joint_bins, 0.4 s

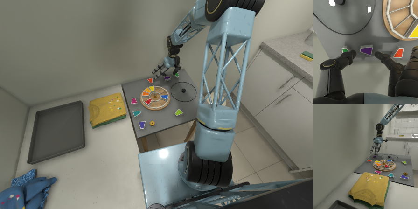R joints 22 39 19 101 -18 37 -86, 756 -100 97, 10 0 -99, -3 100 0, 52, tips 0 -38 176, 30 124 157, 0 36 178, -30 125 157. Torso joints 505. Camera 9 187 824, 55 -13 -83, -23 -97 0

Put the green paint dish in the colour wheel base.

155 148 144 103 120 136 71 88 128 128 128 128 128 128 128 128 128 128 128 128 128
